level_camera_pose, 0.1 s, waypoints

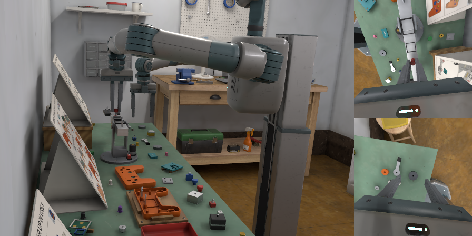R -157 431 1903, 0 100 0, 96 0 28, 84. L -238 326 1533, 0 100 0, -96 0 -29, 17. Base. Camera 503, 1 22 97, 100 -6 0
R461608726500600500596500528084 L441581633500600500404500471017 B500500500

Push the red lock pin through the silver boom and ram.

R461608726500600499596500529084 L441582633500600501404500472000
